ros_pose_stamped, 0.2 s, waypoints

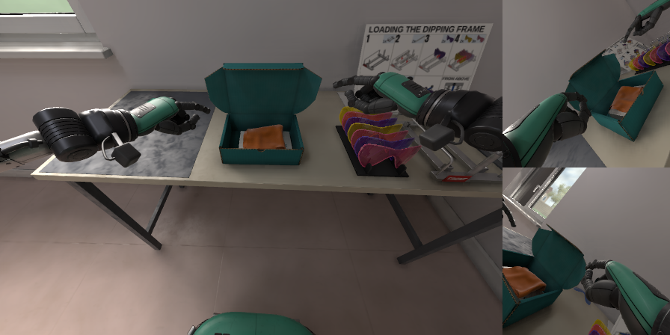R 587 -204 172, 56 37 -74, 62 40 67, 0, tips 33 78 95, 29 110 122, 5 40 64, -10 38 59, -22 37 54. L 547 180 126, 47 -30 -83, -70 44 -56, 0, tips 32 -78 95, 29 -110 121, 5 -40 64, -10 -38 58, -22 -37 55. Base. Head 3 34. Camera 192 5 391, 67 5 -74, 6 -100 -1
right_pose: {position: {x: 0.5870, y: -0.2043, z: 0.1716}, orientation: {x: 0.444, y: 0.821, z: 0.317, w: 0.171}}
right_gripper: {position: 0.0000}
right_thumb: {thumb_x: 0.0326, thumb_y: 0.0779, thumb_z: 0.0945}
right_index: {index_x: 0.0286, index_y: 0.1098, index_z: 0.1215}
right_middle: {middle_x: 0.0052, middle_y: 0.0398, middle_z: 0.0636}
right_ring: {ring_x: -0.0098, ring_y: 0.0378, ring_z: 0.0589}
right_little: {little_x: -0.0220, little_y: 0.0373, little_z: 0.0544}
left_pose: {position: {x: 0.5473, y: 0.1803, z: 0.1264}, orientation: {x: -0.464, y: 0.836, z: -0.256, w: 0.140}}
left_gripper: {position: 0.0000}
left_thumb: {thumb_x: 0.0324, thumb_y: -0.0783, thumb_z: 0.0945}
left_index: {index_x: 0.0286, index_y: -0.1096, index_z: 0.1213}
left_middle: {middle_x: 0.0054, middle_y: -0.0399, middle_z: 0.0637}
left_ring: {ring_x: -0.0101, ring_y: -0.0375, ring_z: 0.0582}
left_little: {little_x: -0.0219, little_y: -0.0373, little_z: 0.0546}
base: {forward: 0.0000, left: 0.0000, turn_left: 0.000}
head: {pan: 0.058, tilt: 0.594}

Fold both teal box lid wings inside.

right_pose: {position: {x: 0.5920, y: -0.2141, z: 0.1626}, orientation: {x: 0.444, y: 0.821, z: 0.316, w: 0.171}}
right_thumb: {thumb_x: 0.0331, thumb_y: 0.0787, thumb_z: 0.0948}
right_index: {index_x: 0.0293, index_y: 0.1097, index_z: 0.1214}
right_middle: {middle_x: 0.0051, middle_y: 0.0403, middle_z: 0.0643}
right_ring: {ring_x: -0.0100, ring_y: 0.0373, ring_z: 0.0588}
right_little: {little_x: -0.0214, little_y: 0.0376, little_z: 0.0548}
left_pose: {position: {x: 0.5631, y: 0.2042, z: 0.1319}, orientation: {x: -0.458, y: 0.833, z: -0.274, w: 0.146}}
left_thumb: {thumb_x: 0.0323, thumb_y: -0.0785, thumb_z: 0.0944}
left_index: {index_x: 0.0286, index_y: -0.1098, index_z: 0.1216}
left_middle: {middle_x: 0.0054, middle_y: -0.0403, middle_z: 0.0641}
left_ring: {ring_x: -0.0102, ring_y: -0.0374, ring_z: 0.0581}
left_little: {little_x: -0.0216, little_y: -0.0377, little_z: 0.0540}
head: {pan: 0.060, tilt: 0.593}
